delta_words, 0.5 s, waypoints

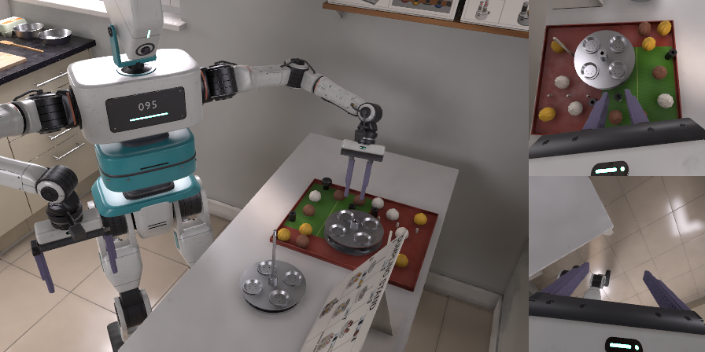R -403 819 786, 0 100 0, -89 0 -45, 128. L 301 900 1231, -14 90 -40, -95 0 32, 38. Base. Camera 1758, 1 56 83, 100 -2 0

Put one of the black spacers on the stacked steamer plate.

R right 0 L left 2 down 39 near 2 tipaway 1 open 3 B500500500
